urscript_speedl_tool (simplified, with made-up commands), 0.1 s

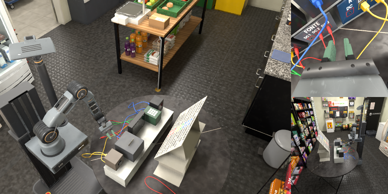R -228 1447 1010, 57 54 -62, -78 13 -61, 26. Base. Camera 1535, 1 72 70, 100 -1 0

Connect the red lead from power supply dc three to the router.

speedl(in_tool([-0.025, 0.026, -0.023, -0.57, 0.05, 0.28]), a=5)
rq_move(177)
set_base([0.000, 0.000, 0.00])
